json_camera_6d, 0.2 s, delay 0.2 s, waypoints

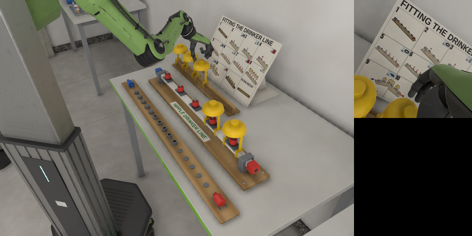R 112 -288 1331, 6 77 63, 94 -26 23, 44, tips 15 17 124, 24 76 125, 6 76 125, -10 40 66. Base. Camera 786, -7 -77 -63
{"arm": {"position": [0.112, -0.288, 1.331], "rotation": [-0.339, -0.580, 0.741, 0.939, -0.259, 0.227], "gripper": 0.044, "thumb": [0.015, 0.017, 0.124], "index": [0.024, 0.076, 0.125], "middle": [0.006, 0.076, 0.125], "ring": [-0.010, 0.040, 0.066]}, "base": [0.000, 0.000, 0.000]}

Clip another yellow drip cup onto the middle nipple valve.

{"arm": {"position": [0.115, -0.275, 1.334], "rotation": [-0.353, -0.578, 0.736, 0.934, -0.266, 0.238], "gripper": 0.044, "thumb": [0.015, 0.017, 0.124], "index": [0.024, 0.076, 0.125], "middle": [0.006, 0.076, 0.125], "ring": [-0.010, 0.040, 0.066]}, "base": [0.000, 0.000, 0.000]}
